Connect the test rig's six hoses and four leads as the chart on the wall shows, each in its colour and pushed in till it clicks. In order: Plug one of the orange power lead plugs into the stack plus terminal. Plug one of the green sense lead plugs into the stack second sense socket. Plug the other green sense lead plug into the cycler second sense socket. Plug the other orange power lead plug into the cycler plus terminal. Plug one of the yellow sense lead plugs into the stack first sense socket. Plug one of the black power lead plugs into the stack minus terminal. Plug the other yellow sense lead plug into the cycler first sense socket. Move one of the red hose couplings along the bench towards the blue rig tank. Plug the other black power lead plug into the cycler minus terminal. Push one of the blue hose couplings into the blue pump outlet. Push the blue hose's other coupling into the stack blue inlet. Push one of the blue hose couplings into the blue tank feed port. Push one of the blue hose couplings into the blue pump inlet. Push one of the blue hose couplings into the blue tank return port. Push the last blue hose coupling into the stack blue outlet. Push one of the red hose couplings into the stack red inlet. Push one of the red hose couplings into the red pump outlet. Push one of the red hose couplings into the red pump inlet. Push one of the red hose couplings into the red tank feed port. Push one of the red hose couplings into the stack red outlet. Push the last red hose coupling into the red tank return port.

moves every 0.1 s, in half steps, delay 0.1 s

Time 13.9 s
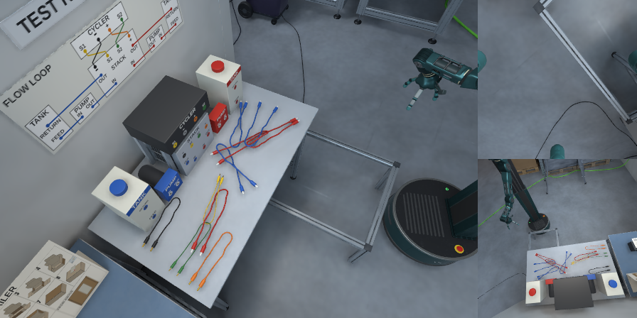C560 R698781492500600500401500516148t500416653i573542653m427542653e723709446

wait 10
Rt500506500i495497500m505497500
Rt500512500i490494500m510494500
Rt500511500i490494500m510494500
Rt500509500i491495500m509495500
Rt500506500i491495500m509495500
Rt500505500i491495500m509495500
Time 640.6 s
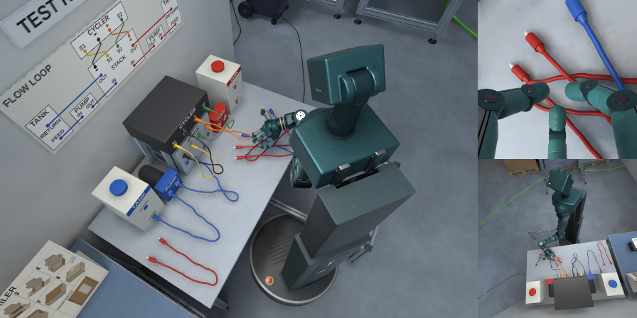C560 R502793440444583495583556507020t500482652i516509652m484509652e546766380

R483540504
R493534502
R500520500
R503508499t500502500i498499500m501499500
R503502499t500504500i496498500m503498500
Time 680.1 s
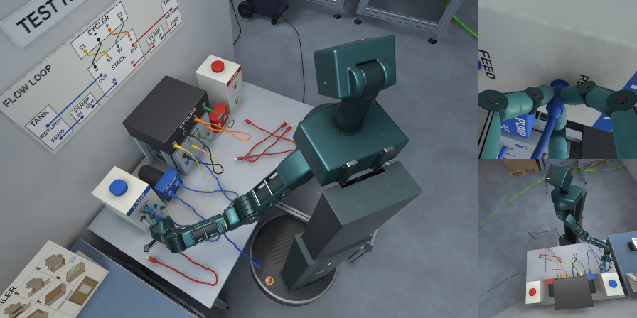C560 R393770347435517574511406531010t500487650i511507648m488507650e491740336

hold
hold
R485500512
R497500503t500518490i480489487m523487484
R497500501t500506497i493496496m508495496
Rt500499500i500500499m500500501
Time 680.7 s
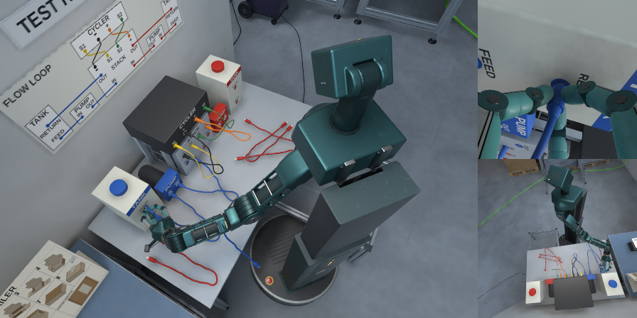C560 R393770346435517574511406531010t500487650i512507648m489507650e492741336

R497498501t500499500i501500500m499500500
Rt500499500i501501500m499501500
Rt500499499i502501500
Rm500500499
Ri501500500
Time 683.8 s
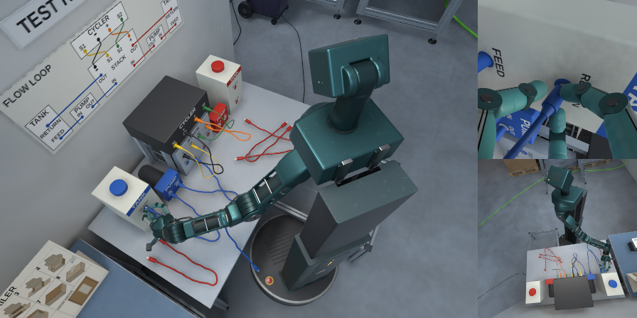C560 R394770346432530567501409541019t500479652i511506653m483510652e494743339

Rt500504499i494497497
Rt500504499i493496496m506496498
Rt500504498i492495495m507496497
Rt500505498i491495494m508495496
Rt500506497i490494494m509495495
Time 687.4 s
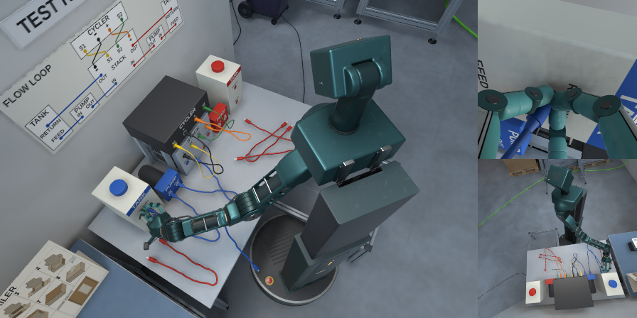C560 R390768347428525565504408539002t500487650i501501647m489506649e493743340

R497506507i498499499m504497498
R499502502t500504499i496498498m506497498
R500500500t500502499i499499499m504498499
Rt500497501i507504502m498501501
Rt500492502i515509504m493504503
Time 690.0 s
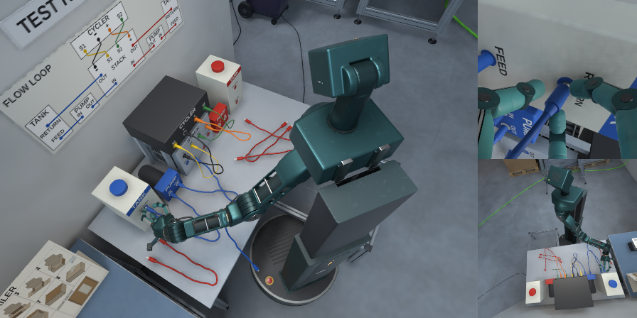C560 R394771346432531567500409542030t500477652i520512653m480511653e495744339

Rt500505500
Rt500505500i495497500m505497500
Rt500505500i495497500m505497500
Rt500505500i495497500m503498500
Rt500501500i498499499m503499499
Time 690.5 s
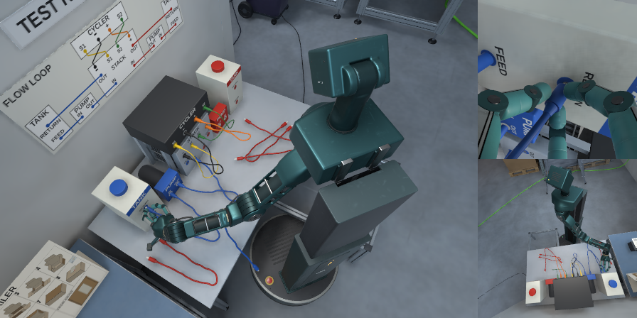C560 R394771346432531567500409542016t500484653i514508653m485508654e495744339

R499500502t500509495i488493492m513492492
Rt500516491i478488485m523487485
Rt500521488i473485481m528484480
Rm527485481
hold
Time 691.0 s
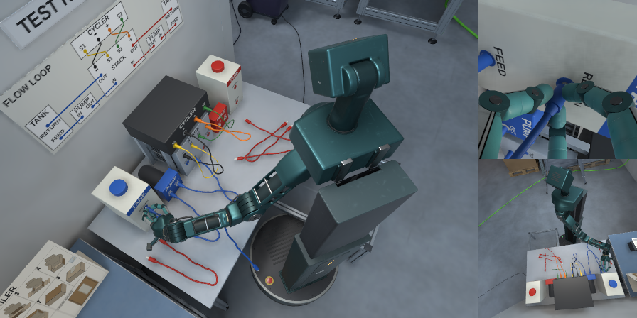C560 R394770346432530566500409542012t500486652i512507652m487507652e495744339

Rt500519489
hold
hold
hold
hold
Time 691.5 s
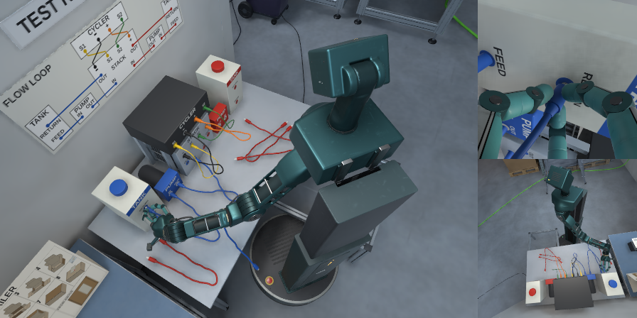C560 R394770346432530566500409542012t500486652i512507652m487507652e495744339

hold
hold
R496502505502500501500
R488500508501498503500t500524485i469482475m531482475
R482500513501498503500t500525483i468482473m533481473
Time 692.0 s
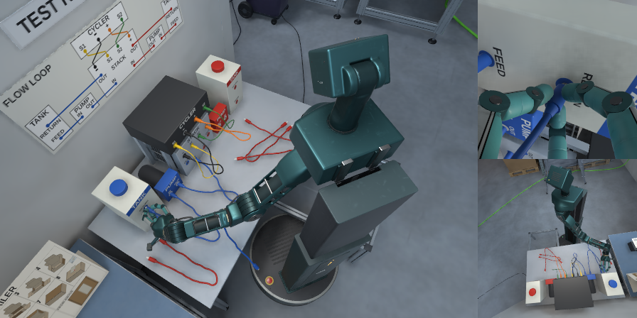C560 R394770346431529566501409541012t500486652i512507652m487507652e495744339

R477500515500498504500i468482473
R472498517502496505500t500525484
R470498519
R469498514501498503500
R474498507
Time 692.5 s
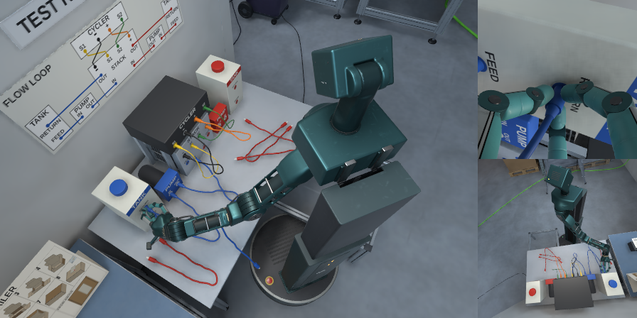C560 R392770347429527565502408540011t500487651i511507651m488507651e494744340

R475496510
R474494512
R477494515
R479494518
R480496518
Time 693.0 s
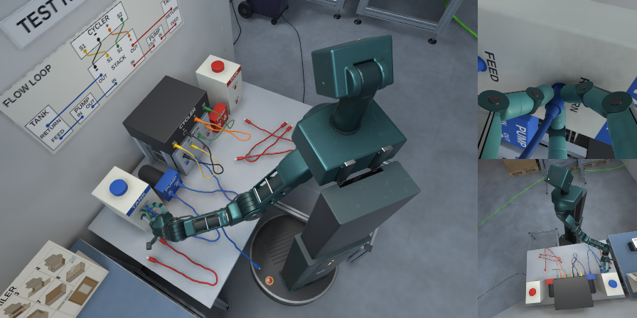C560 R392770347429527565502408540011t500487651i511507651m488507651e494743340

R480500520
R479502518
R477504515
R476506512
R475504510
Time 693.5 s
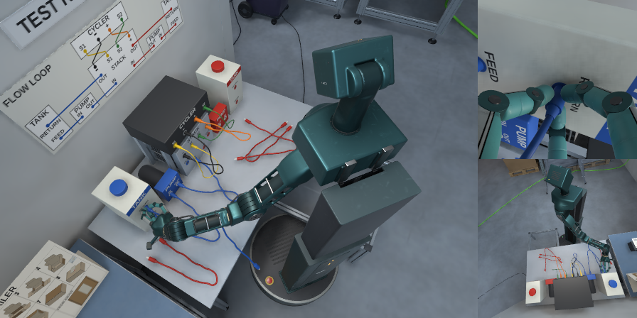C560 R392770347429526565502408540011t500487651i512507651m488507651e494744340

R476502512
R475500514
hold
R477500515
hold
hold
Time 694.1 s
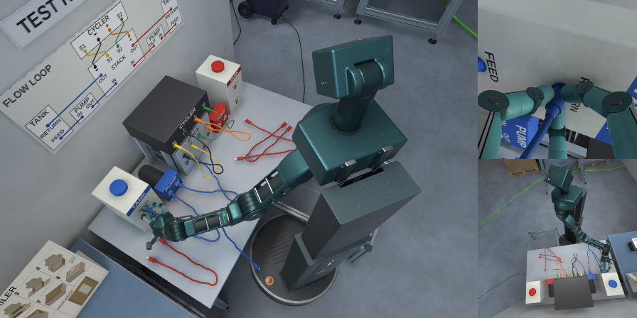C560 R392770347429526565502408540011t500487651i511507651m488507651e494744340

R486500510
R494500504
R500500500
R505500498
R507500498
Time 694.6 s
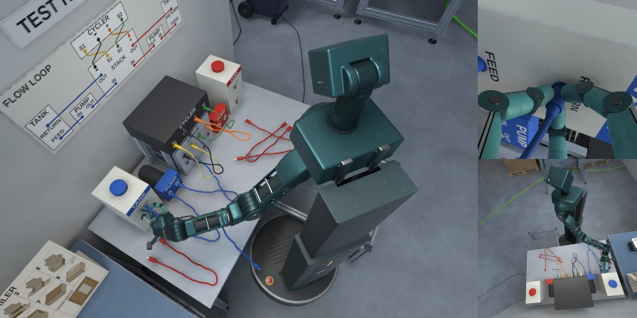C560 R392770347429526565502408540011t500487651i512507651m488507651e495745340

hold
hold
hold
R502500501t500527482i465480469m535480469
R499500502t500522486i471483477m529483477
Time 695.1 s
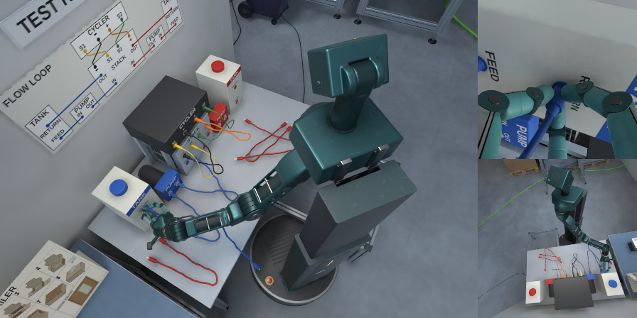C560 R392770347428526565503408540011t500487651i512507651m488507652e496745340

Rt500508496i489494494m511494494
Rt500499500i501500500m500500501
Rt500499500i501501500m499500500
Rt500498500i501501500m499501500
Rt500498500i501501500m499501499
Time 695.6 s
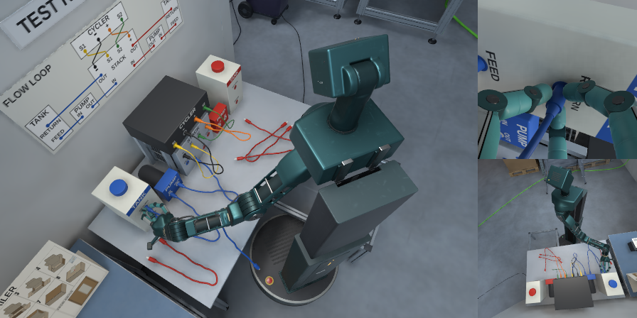C560 R392770347429526565503408540016t500484651i514508652m485508652e495745340

Rt500495500i504502500m496502500
Rt500495501i505503500m495503500
Ri505503500m496502500
Rt500498501i503501500m498501500
R503498499
R514492486
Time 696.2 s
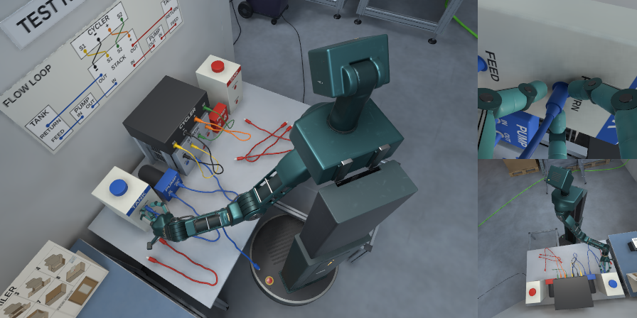C560 R392770347429526565502408540027t500479652i519511652m481511652e495745340

R526488471t500499500
R531486456
R528486448
R518490440
R507494436
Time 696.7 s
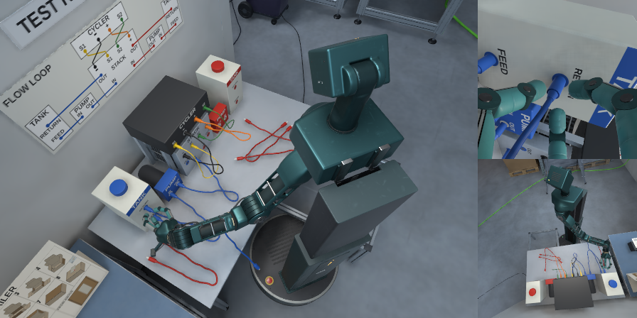C560 R398768339428526565502408540028t500478652i519511652m481511652e499746337

R501498434
R501498434
R503498435
R505496436
R508490439
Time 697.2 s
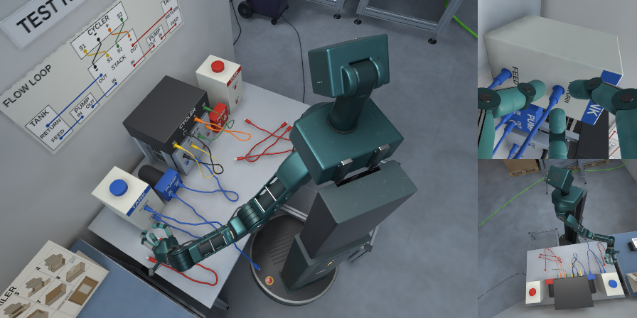C560 R399767322429526565503408540028t500478652i519511652m481511652e496740328

R510486440
R512480440
R515476444
R514478452
R510482461
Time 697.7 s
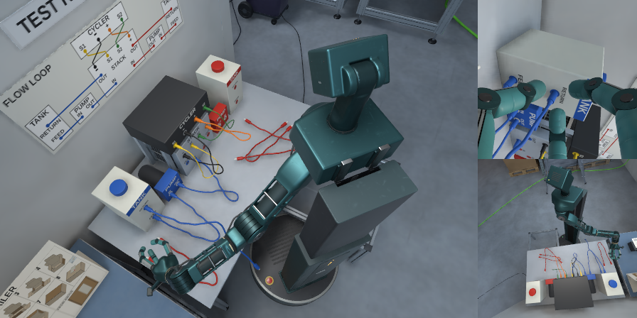C560 R402762306429526565503408540028t500478652i519511652m481511652e495733318

R506490479
R503496493
hold
hold
R497478497493498506500
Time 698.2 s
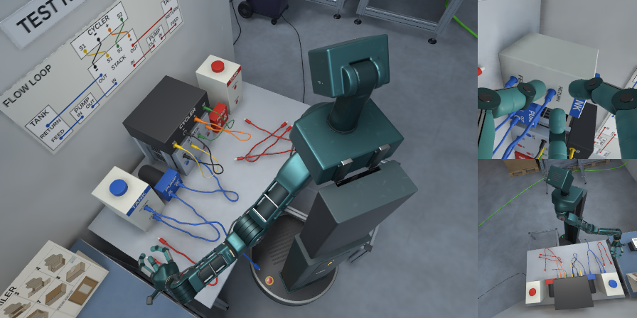C560 R404760301429526565503408540028t500478652i519511652m481511652e495730314

R490454492489498513500
R486430486482496521500
R483412483478496526500
R483402483476496530500
R481400482476496531500
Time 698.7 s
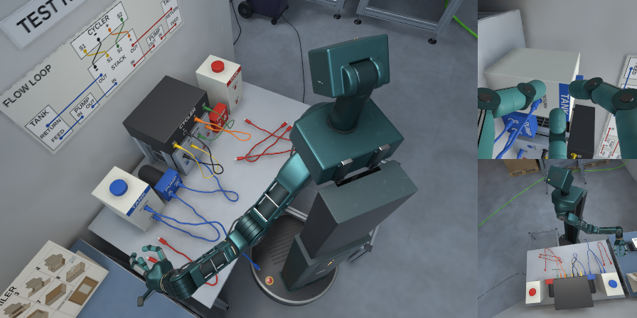C560 R400744298423524559515417553028t500478652i519511652m481511652e495732315

R481404482477494532500
R483412483481496529500
R488430487485496524500
R491450490489498517500
R495474496495498509500
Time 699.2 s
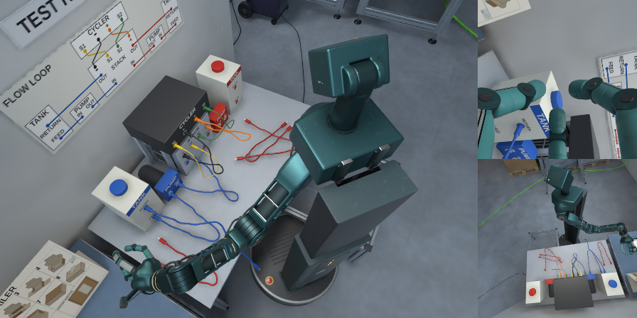C560 R396722293416514552531434568028t500478652i519511652m481511652e495730315

hold
R500500500
hold
hold
B499500493
B498500482
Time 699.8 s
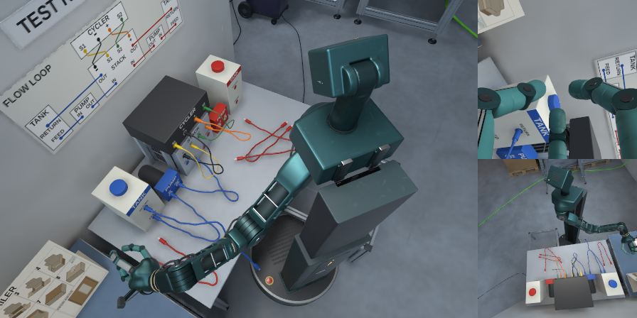C560 R395720293416513552533435569028t500478652i519511652m481511652e494730314

B497500468
R499500502 B495500456
R499500504 B494500445
B493500436
R501500503 B492501429
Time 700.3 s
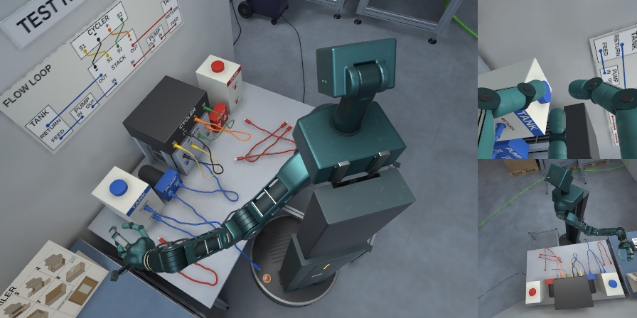C560 R391720315424513564542435563028t500478652i519511652m481511652e492730320

B492501424
B492501422
R500500500499502502500 B492501422
B492501424
R501500498500500500500 B492501429
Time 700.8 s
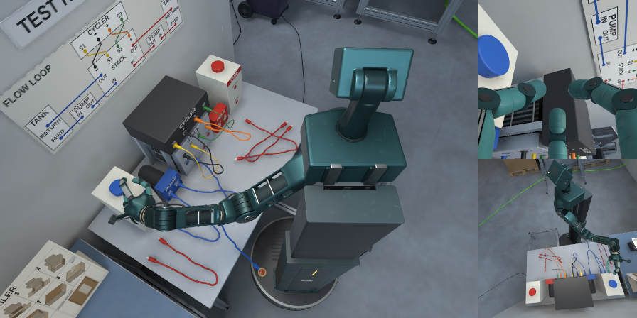C560 R391720357445512583559436549028t500478652i519511652m481511652e490730333

B493501436
B494500445
B495500456
R498500499 B496500467
R499500497 B498500480
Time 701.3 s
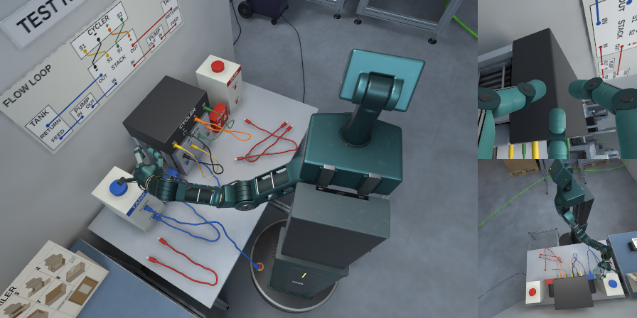C560 R398720386463513592567435536028t500478652i519511652m481511652e491730344

B498500492
R501498498 B493500500
B482500502
B470500502
B459500502
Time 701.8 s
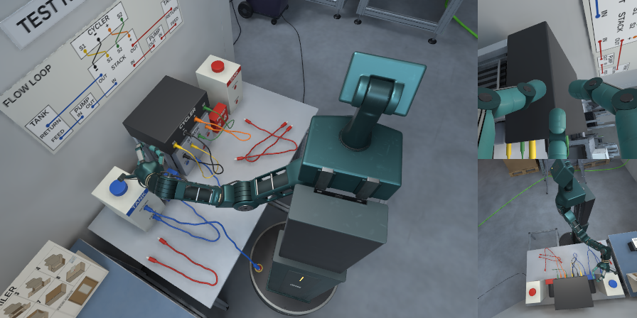C560 R398720386465513593568436535028t500478652i519511652m481511652e490730342

R496500488 B449500503
B441500503
B436500503
B433500503
B432500503
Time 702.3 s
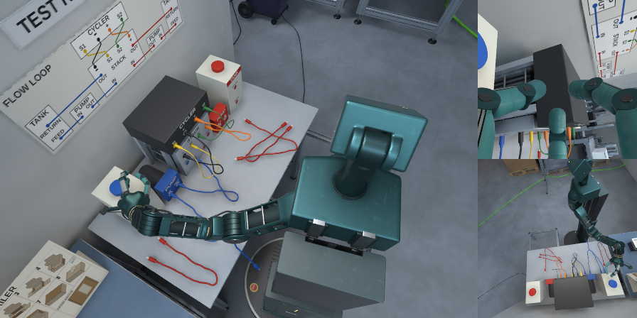C560 R389720355465513593568435535028t500478652i519511652m481511652e482730316

B433500502
B437500502
B441500502
B449500502
B458500502
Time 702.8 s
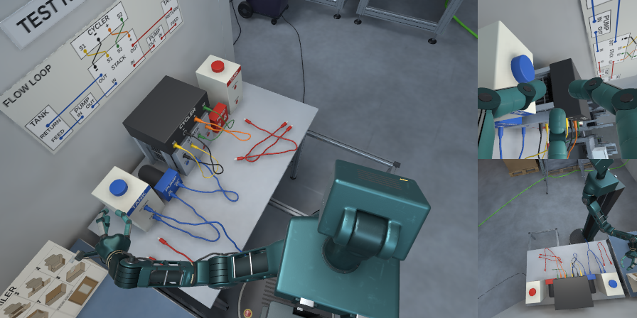C560 R380720322464512593568435535028t500478652i519511652m481511652e473730283

B469500501
B480500500
B491500500
hold
hold
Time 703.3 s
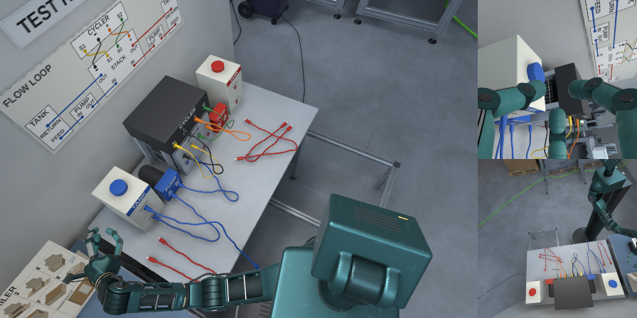C560 R377720309464512592568435535028t500478652i519511652m481511652e469730268

hold
hold
hold
hold
hold
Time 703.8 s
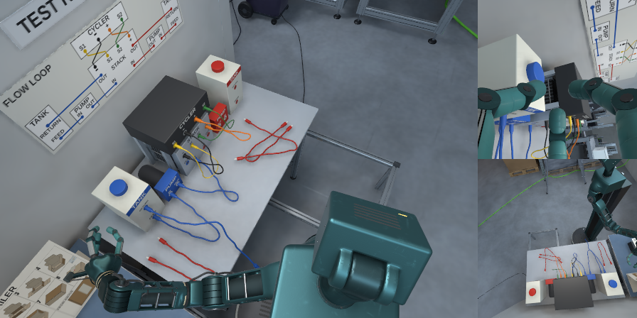C560 R377720310464513592568435535028t500478652i519511652m481511652e469730268

hold
R506490507509494488500
R513480511519488477500
R521476518531482469500
R527476521537478463500
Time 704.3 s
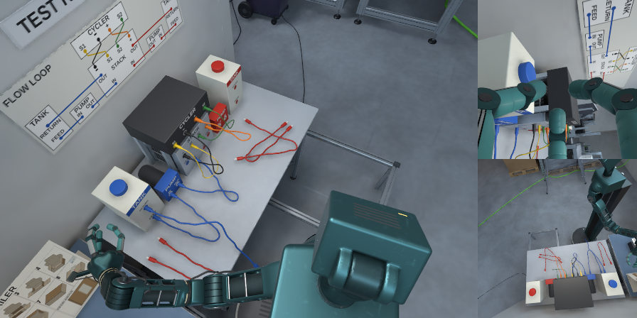C560 R378717312459508591558426533028t500478652i519511652m481511652e470730269

R528482521541474458500
R529492519541474458500
R531508514541474458500
R533518510540474455500
R536528507536472454500
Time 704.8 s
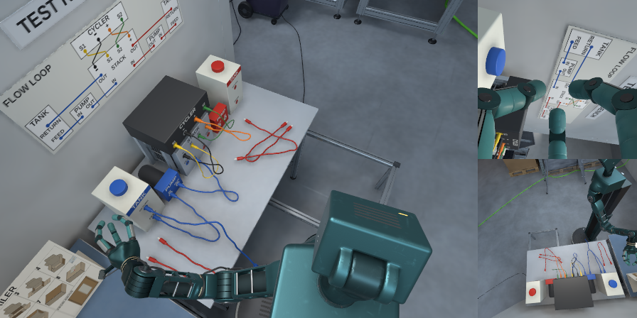C560 R386715316439496579520402510028t500478652i519511652m481511652e476738273

R537534503534472455500
R540540500534470455500
R546546498533470452500
R551552495531470452500
R555556495531468452500
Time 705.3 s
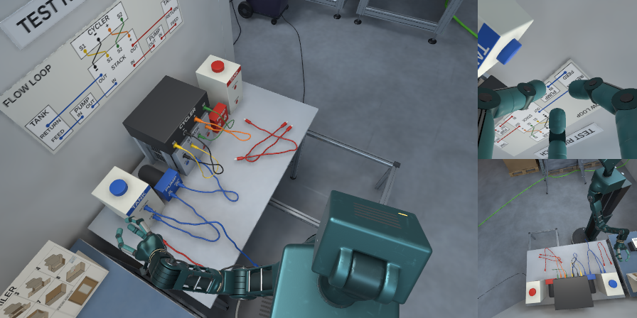C560 R396726316419504559479404479028t500478652i519511652m481511652e488748276

R560558494528468453500
R565562492526468452500
R570566490524466451500
R575568487523466449500
R583568488523466449500
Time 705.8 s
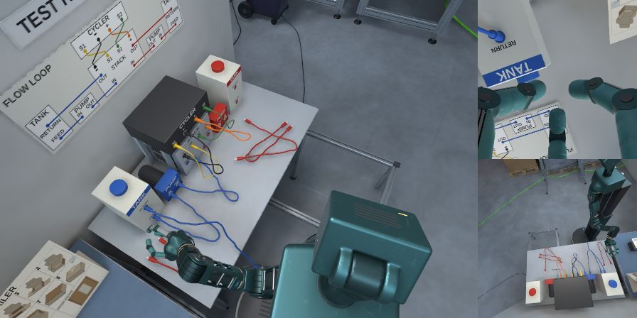C560 R413743313412530537454429447028t500478652i519511652m481511652e503756277

R588570488521466450500
R592568487518466451500
R594566488517466453500
R597562487515466454500
R599560488513468454500
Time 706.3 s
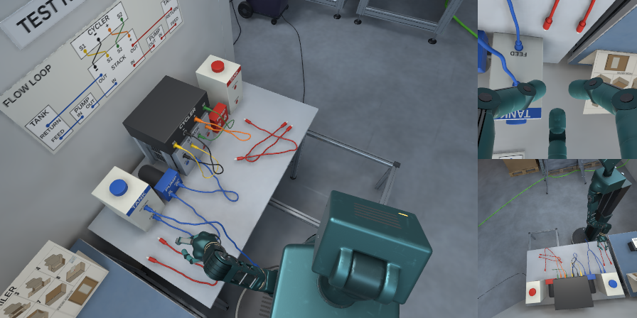C560 R437761310424562519451463421028t500478652i519511652m481511652e520762277

R599556488512468455500
R600554488512468455500
R603550487510470457500
R600548488507470458500
R598548489506472460500
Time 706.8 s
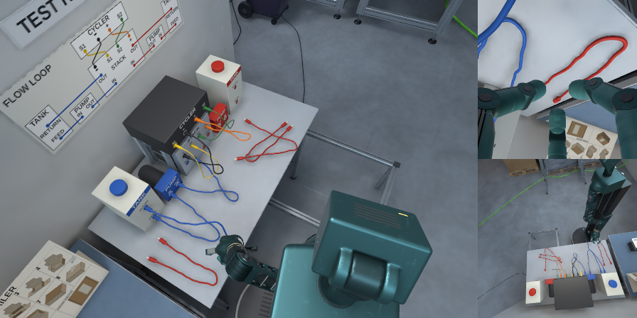C560 R465776306450586508466489407028t500478652i519511652m481511652e538763274

R595548491506472462500
R591548489505474463500
R587550490504476465500
R579554493503478469500
R568560495504480472500
